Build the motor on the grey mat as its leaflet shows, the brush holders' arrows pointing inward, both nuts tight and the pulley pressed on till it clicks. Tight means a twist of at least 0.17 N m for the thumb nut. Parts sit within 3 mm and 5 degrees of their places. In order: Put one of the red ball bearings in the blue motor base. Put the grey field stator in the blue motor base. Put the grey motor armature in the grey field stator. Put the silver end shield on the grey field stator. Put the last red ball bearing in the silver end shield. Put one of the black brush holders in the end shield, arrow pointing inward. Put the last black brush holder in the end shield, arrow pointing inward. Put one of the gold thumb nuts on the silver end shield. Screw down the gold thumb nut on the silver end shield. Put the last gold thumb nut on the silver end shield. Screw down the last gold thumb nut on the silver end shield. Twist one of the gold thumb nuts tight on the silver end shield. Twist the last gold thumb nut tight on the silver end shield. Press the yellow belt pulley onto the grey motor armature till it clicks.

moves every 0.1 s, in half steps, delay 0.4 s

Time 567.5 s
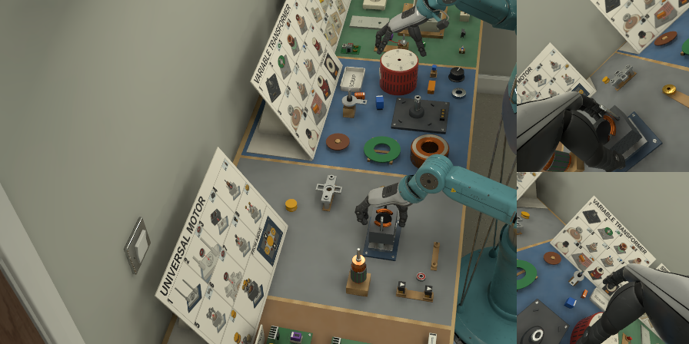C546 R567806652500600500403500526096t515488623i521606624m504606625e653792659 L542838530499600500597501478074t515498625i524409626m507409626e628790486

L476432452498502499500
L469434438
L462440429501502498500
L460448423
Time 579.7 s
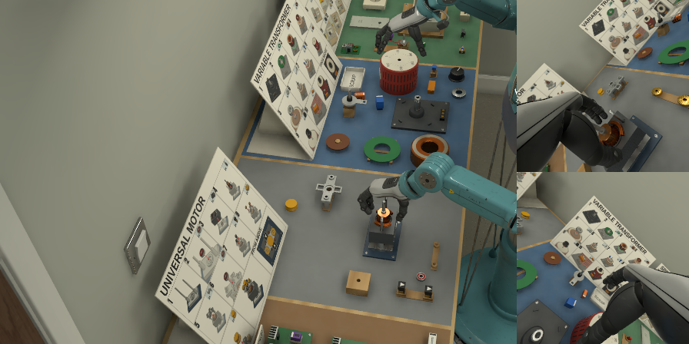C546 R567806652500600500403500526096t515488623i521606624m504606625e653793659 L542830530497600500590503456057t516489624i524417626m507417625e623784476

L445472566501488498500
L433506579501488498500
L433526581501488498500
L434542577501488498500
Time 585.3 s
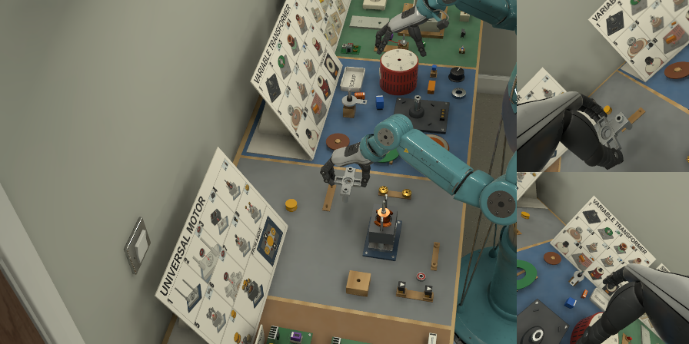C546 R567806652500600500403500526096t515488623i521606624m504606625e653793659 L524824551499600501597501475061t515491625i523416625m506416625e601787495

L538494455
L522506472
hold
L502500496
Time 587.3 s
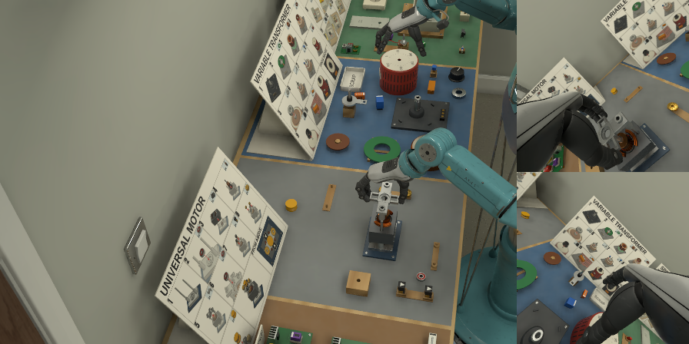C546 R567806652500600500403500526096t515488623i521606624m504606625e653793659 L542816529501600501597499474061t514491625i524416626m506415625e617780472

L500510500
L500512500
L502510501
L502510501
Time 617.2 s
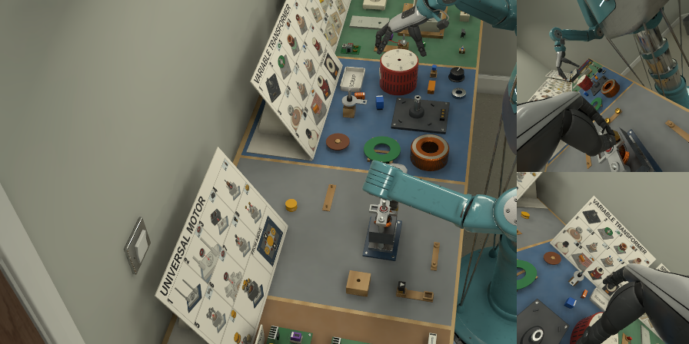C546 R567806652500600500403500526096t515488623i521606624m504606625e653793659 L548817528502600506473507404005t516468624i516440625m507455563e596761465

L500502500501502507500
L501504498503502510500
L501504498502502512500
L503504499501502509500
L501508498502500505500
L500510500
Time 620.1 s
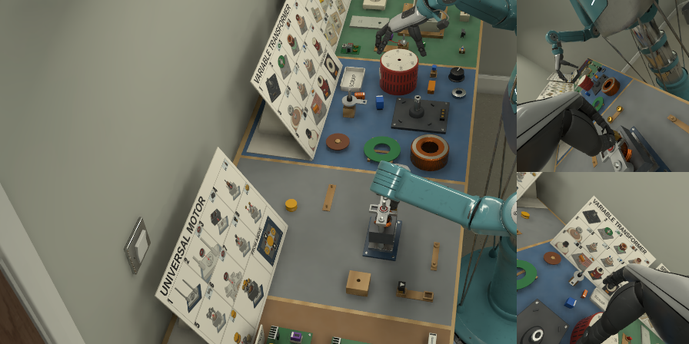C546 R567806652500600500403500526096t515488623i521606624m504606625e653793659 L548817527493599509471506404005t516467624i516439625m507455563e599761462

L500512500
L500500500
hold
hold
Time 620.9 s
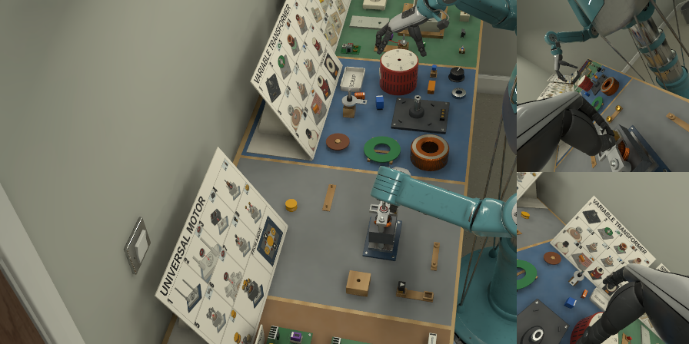C546 R567806652500600500403500526096t515488623i521606624m504606625e653793659 L547819527492599510470508405005t515468624i516440625m507455563e599762463

L500486500
L500488500
L500494500
hold
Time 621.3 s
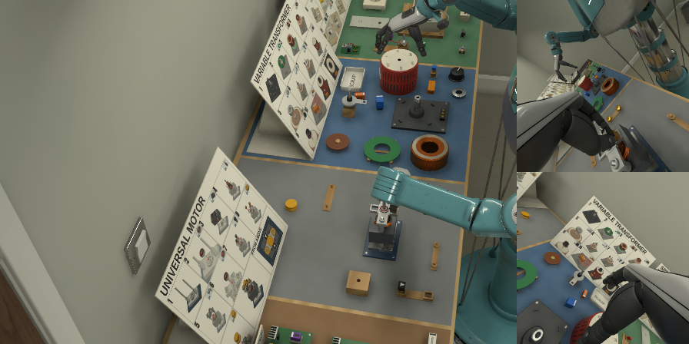C546 R567806652500600500403500526096t515488623i521606624m504606625e653793659 L547820527492599510470508405005t515468624i516440625m507455563e599762463

Lt502486496i502512496
hold
hold
L499504502499496502500
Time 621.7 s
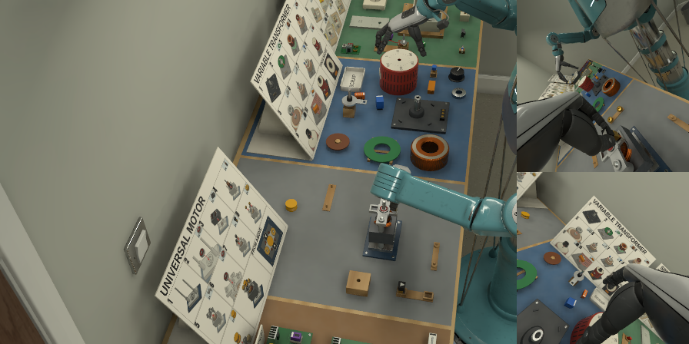C546 R567806652500600500403500526096t515488623i521606624m504606625e653793659 L548817527492599510470508405005t515468624i516440625m507455563e599761462

L501506503498492504500
L503506503498490506500
L501506503498490506500
hold
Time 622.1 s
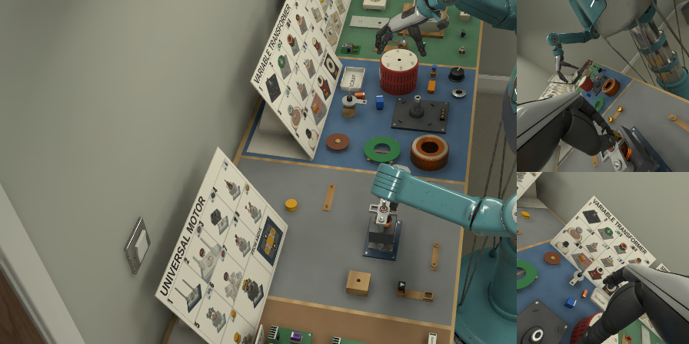C546 R567806652500600500403500526096t515488623i521606624m504606625e653793659 L547817527492599510470508405005t515468624i516440625m507455563e599761462

hold
hold
L502500501
hold
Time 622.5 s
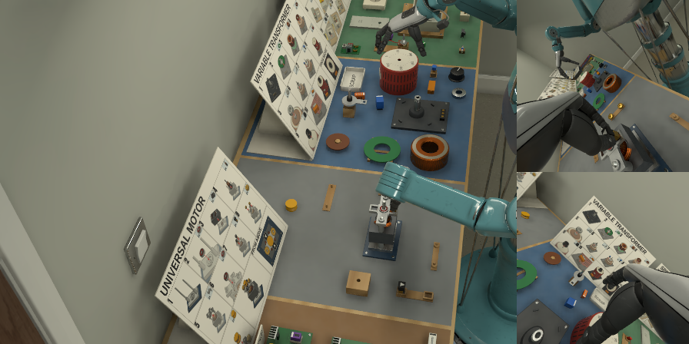C546 R567806652500600500403500526096t515488623i521606624m504606625e653793659 L547819528488599508476505403005t515468624i516440625m507455563e601760461

hold
hold
hold
L500502500498500499500
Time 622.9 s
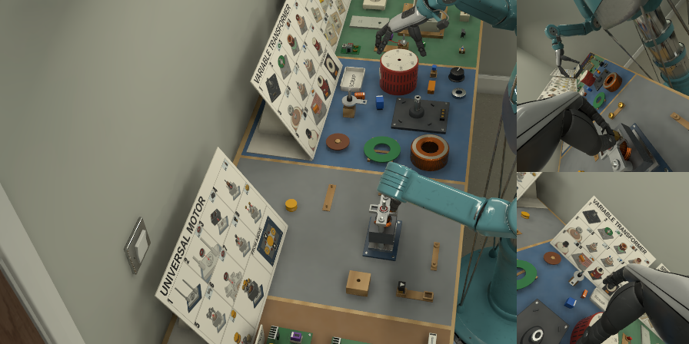C546 R567806652500600500403500526096t515488623i521606624m504606625e653793659 L548819528488599508477505403005t515468624i516440625m507455563e601760461

L502506501
L502506501
L500506500
L500508500
L500510500
L500512500
L500510500
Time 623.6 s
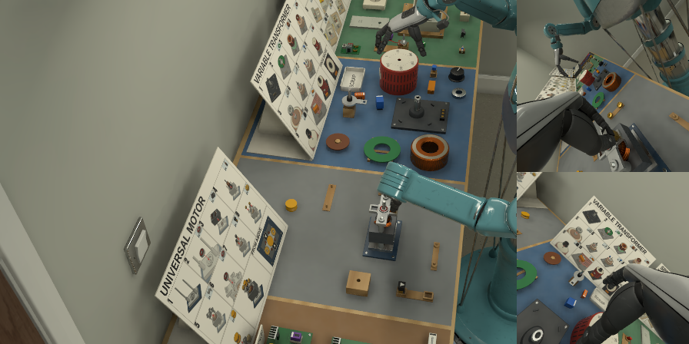C546 R567806652500600500403500526096t515488623i521606624m504606625e653793659 L548820528488599507477504403005t515468624i516440625m507455563e601760461

L500510500
L500510500
L500510500
L500510500
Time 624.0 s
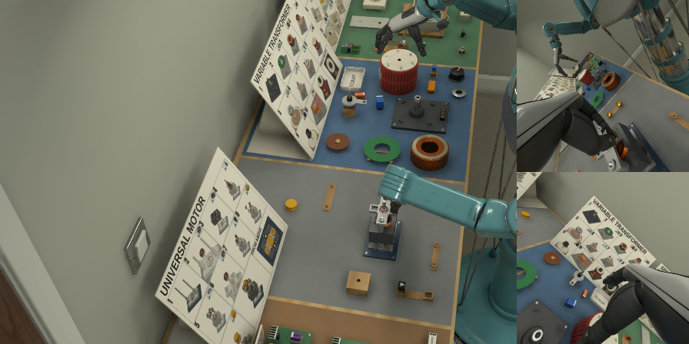C546 R567806652500600500403500526096t515488623i521606624m504606625e653793659 L548822528489599507477504403005t515468624i516440625m507455563e601761462

L500512500
L500510500
hold
L500500500
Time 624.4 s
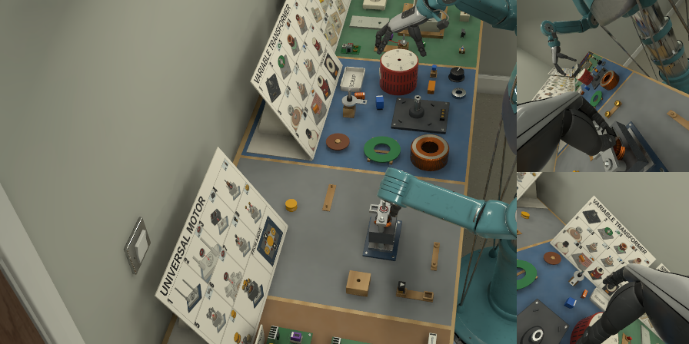C546 R567806652500600500403500526096t515488623i521606624m504606625e653793659 L548824528488599507477504403005t515468624i516440625m507455563e601762462

hold
hold
hold
hold
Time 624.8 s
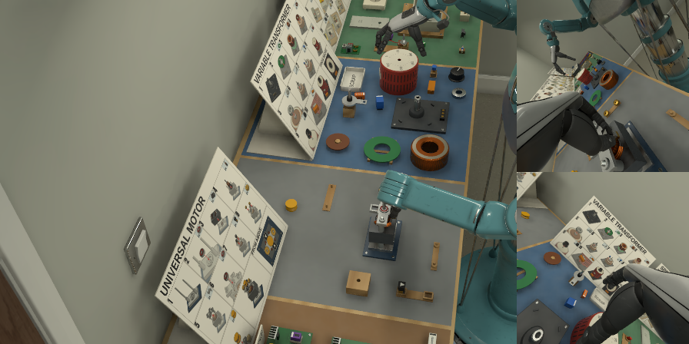C546 R567806652500600500403500526096t515488623i521606624m504606625e653793659 L548825528488599507477504403005t515468624i516440625m507455563e601763463

hold
Lt501489497i501510497
Lt501496499i501504499
Lt500501500i500499500
Lt500501500i500499500
Lt500502500i500498500
Lt500502500i500498500
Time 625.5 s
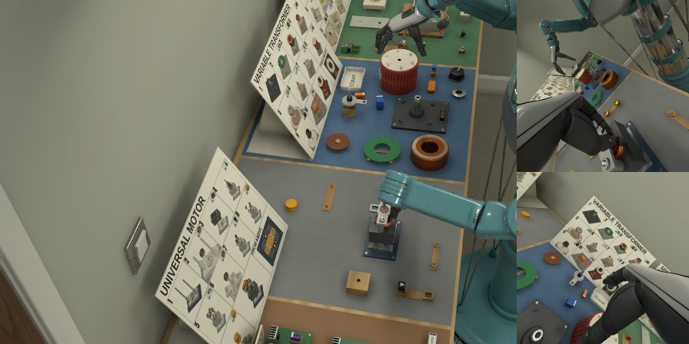C546 R567806652500600500403500526096t515488623i521606624m504606625e653793659 L548825528488599507477504403005t515468624i516440625m507455563e601763463

Lt500505500i500495500m500500501
Lt500507500i499492500m500501505
Lt500505500i499494500m500501504
Lm500502508
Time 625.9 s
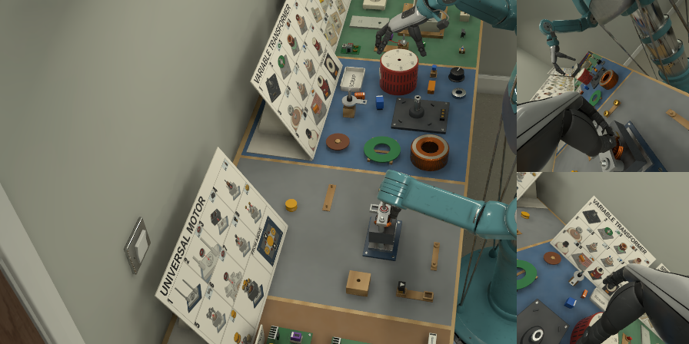C546 R567806652500600500403500526096t515488623i521606624m504606625e653793659 L548825528488599507477504403008t515470625i516438625m507455563e601763463

Lm500500506
Lm500500505
L501498498
L500482494m500500502
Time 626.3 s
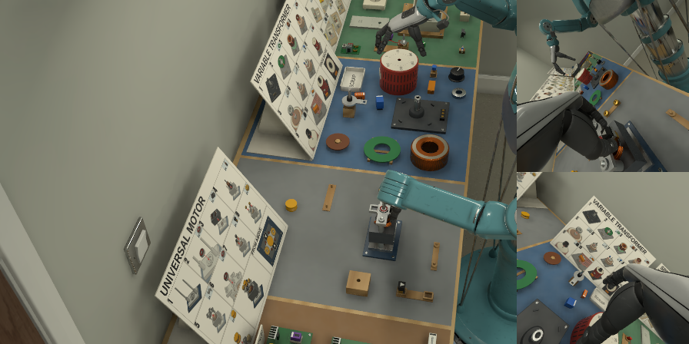C546 R567806652500600500403500526096t515488623i521606624m504606625e653793659 L548825528489599507477504403018t515476625i515431625m507456566e601763463

L499464487
L499468461497502497500
L501484429497504492500
L499506411495502491500
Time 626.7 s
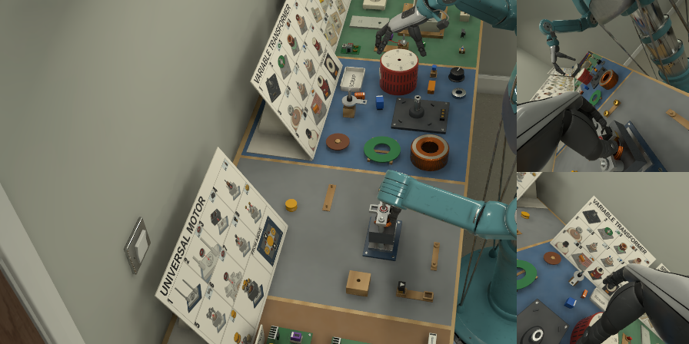C546 R567806652500600500403500526096t515488623i521606624m504606625e653793659 L548825528488599507477504403018t515477625i515430625m507457572e601763463

L499526407495502491500
L497538410495502491500
L499546413495502491500
L497552421494502493500
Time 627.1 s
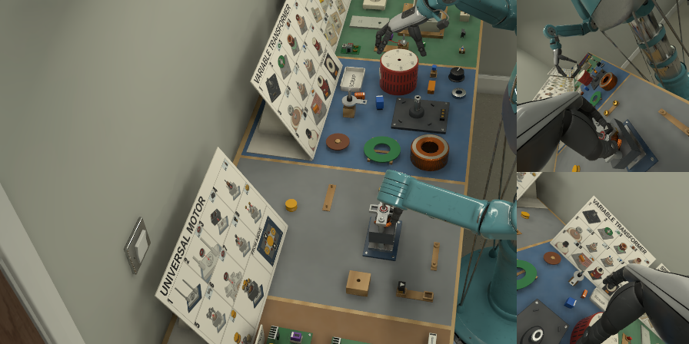C546 R567806652500600500403500526096t515488623i521606624m504606625e653793659 L548819520491599506476504403018t515477625i515430625m507457574e602757459

L498556430495502496500
L500550452495502496500
L501540472
L501524487
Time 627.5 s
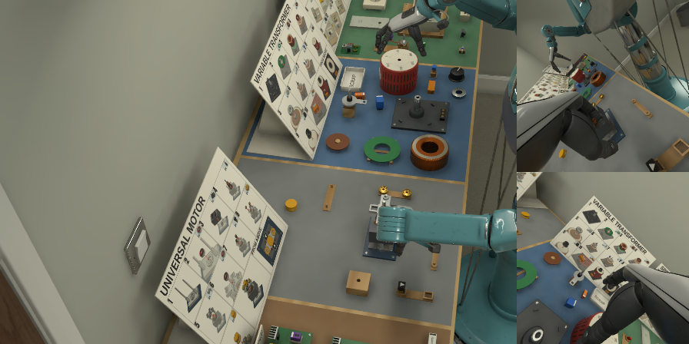C546 R567806652500600500403500526096t515488623i521606624m504606625e653793659 L548827500497600503475502403018t515477625i515430625m507457574e603756457

hold
hold
hold
hold
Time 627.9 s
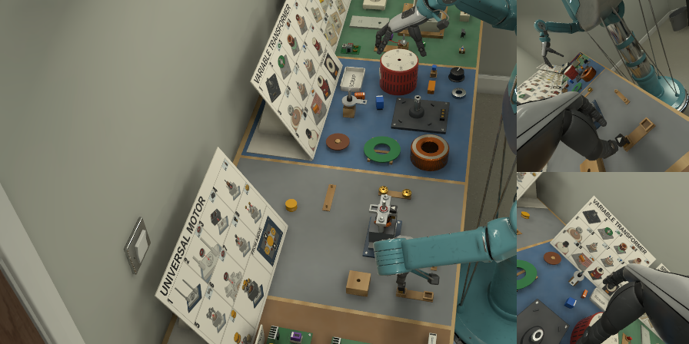C546 R567806652500600500403500526096t515488623i521606624m504606625e653793659 L548837489500600501473501404018t515477625i515430625m507457574e601761461

L497522501500496500500
L499542502500494500500
L499544502
L500530500498498499500
L500516500
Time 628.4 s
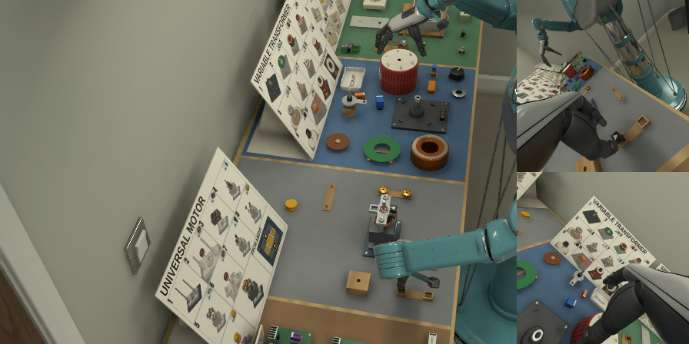C546 R567806652500600500403500526096t515488623i521606624m504606625e653793659 L548838489500600500473500404018t515477625i515430625m507457574e601761461

hold
hold
hold
hold
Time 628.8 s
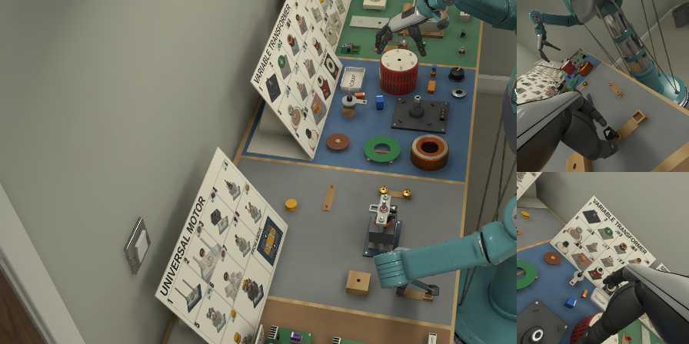C546 R567806652500600500403500526096t515488623i521606624m504606625e653793659 L548846489501600500476500403018t515477625i515430625m507457574e600765465

Lt500494500i500506500
hold
Lt500494500i500506500
Lt500495500i501506500
Lt500495500i501506500
Lt500495500i501506500
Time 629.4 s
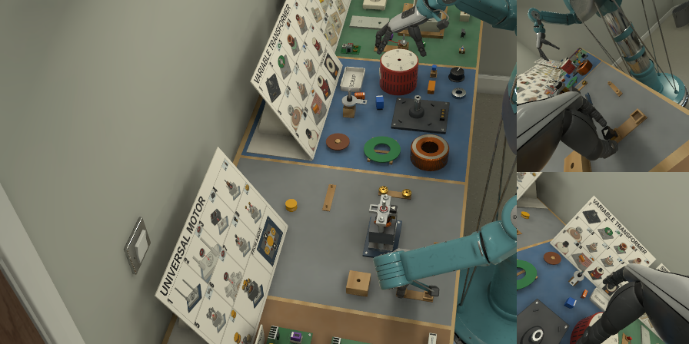C546 R567806652500600500403500526096t515488623i521606624m504606625e653793659 L548847489501600500476500403017t515476625i515431626m507457574e600766465

Lt500497499i500503499
Lt501493497i501508497m500500499
Lt501488496i502512496m500500497
Lt501487496i502513496
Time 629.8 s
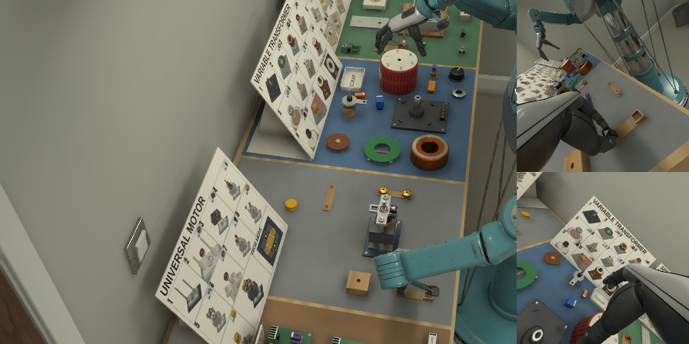C546 R567806652500600500403500526096t515488623i521606624m504606625e653793659 L548847489501600500476500403006t515469625i516438626m507457574e600766465

L500496500t501487496m500500497
L500488500m500500497
L500478500m500500497
L499470502m500500497
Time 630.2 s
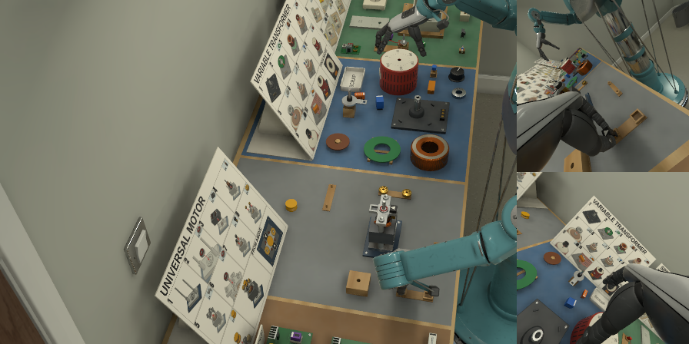C546 R567806652500600500403500526096t515488623i521606624m504606625e653793659 L548847489501600500476500403005t515468624i516440625m507457573e600766465

L496456509
L493436523i502513495m500500497
L489422543
L484418560m500500497e491468485
